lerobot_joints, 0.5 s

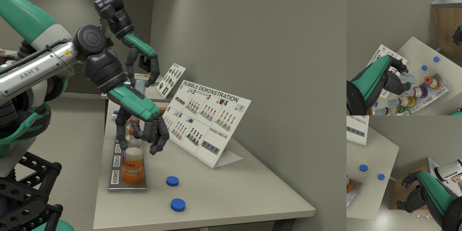R joints 120 96 -68 123 85 -91 37, 442 -399 1018, 0 0 -100, 98 -21 0, 47, tips 15 15 124, 24 78 125, 6 78 125, -10 40 66, -21 39 59. L joints 143 -5 -79 73 89 -95 70, 462 -173 1117, -1 0 -100, -99 17 1, 26, tips 15 -24 124, 24 -65 125, 7 -66 126, -10 -43 56, -22 -42 51. Torso joints 130. Base. Camera 385 -835 1231, 26 92 -30, 96 -24 12
{"right_j1.pos": 119.8, "right_j2.pos": 96.4, "right_j3.pos": -68.1, "right_j4.pos": 122.9, "right_j5.pos": 85.1, "right_j6.pos": -91.0, "right_j7.pos": 36.6, "right_grip.pos": 49, "right_thumb_x.pos": 14.8, "right_thumb_y.pos": 15.4, "right_thumb_z.pos": 124.1, "right_index_x.pos": 24.3, "right_index_y.pos": 77.8, "right_index_z.pos": 125.3, "right_middle_x.pos": 6.0, "right_middle_y.pos": 77.9, "right_middle_z.pos": 124.7, "right_ring_x.pos": -9.7, "right_ring_y.pos": 40.3, "right_ring_z.pos": 66.3, "right_little_x.pos": -21.0, "right_little_y.pos": 39.2, "right_little_z.pos": 59.4, "left_j1.pos": 143.2, "left_j2.pos": -4.7, "left_j3.pos": -79.3, "left_j4.pos": 73.3, "left_j5.pos": 88.6, "left_j6.pos": -94.9, "left_j7.pos": 70.1, "left_grip.pos": 28, "left_thumb_x.pos": 14.6, "left_thumb_y.pos": -24.3, "left_thumb_z.pos": 124.3, "left_index_x.pos": 23.9, "left_index_y.pos": -65.2, "left_index_z.pos": 125.0, "left_middle_x.pos": 7.0, "left_middle_y.pos": -66.2, "left_middle_z.pos": 126.1, "left_ring_x.pos": -10.3, "left_ring_y.pos": -43.2, "left_ring_z.pos": 56.1, "left_little_x.pos": -21.9, "left_little_y.pos": -42.1, "left_little_z.pos": 50.7, "t1.pos": 129.6, "forward.pos": 0.0, "left.pos": 0.0, "turn_left.pos": 0.0}

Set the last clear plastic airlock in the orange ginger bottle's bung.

{"right_j1.pos": 120.0, "right_j2.pos": 96.4, "right_j3.pos": -67.9, "right_j4.pos": 122.9, "right_j5.pos": 85.4, "right_j6.pos": -91.1, "right_j7.pos": 36.5, "right_grip.pos": 50, "right_thumb_x.pos": 15.0, "right_thumb_y.pos": 14.7, "right_thumb_z.pos": 124.1, "right_index_x.pos": 24.2, "right_index_y.pos": 78.6, "right_index_z.pos": 125.3, "right_middle_x.pos": 5.9, "right_middle_y.pos": 78.6, "right_middle_z.pos": 124.7, "right_ring_x.pos": -9.8, "right_ring_y.pos": 39.8, "right_ring_z.pos": 65.9, "right_little_x.pos": -21.2, "right_little_y.pos": 39.3, "right_little_z.pos": 58.8, "left_j1.pos": 145.9, "left_j2.pos": -8.3, "left_j3.pos": -88.5, "left_j4.pos": 77.1, "left_j5.pos": 92.8, "left_j6.pos": -85.4, "left_j7.pos": 77.3, "left_grip.pos": 12, "left_thumb_x.pos": 16.7, "left_thumb_y.pos": -46.3, "left_thumb_z.pos": 118.3, "left_index_x.pos": 22.2, "left_index_y.pos": -55.7, "left_index_z.pos": 122.6, "left_middle_x.pos": 6.0, "left_middle_y.pos": -54.7, "left_middle_z.pos": 121.6, "left_ring_x.pos": -10.4, "left_ring_y.pos": -43.5, "left_ring_z.pos": 56.0, "left_little_x.pos": -21.3, "left_little_y.pos": -41.6, "left_little_z.pos": 51.1, "t1.pos": 128.6, "forward.pos": 0.0, "left.pos": 0.0, "turn_left.pos": 0.0}
